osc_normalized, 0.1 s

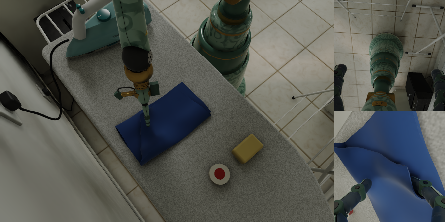R 187 -553 913, 47 -28 -83, -75 36 -55, 36, tips 0 -23 97, 0 23 97. L 357 -25 1144, 0 0 -100, 0 -100 0, 83, tips 0 50 96, 0 -49 97. Camera 383 -651 1533, -27 23 -94, 63 77 1

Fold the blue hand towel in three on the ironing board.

[0.018, -0.011, -0.004, 0.000, 0.000, 0.000, 0.14, 0.000, 0.000, 0.000, 0.000, 0.000, 0.000, 0.000, 0.000, 0.000, 0.000, 0.000, 0.000, -1.00, 0.000, 0.000, 0.000, 0.000, 0.000, 0.000]
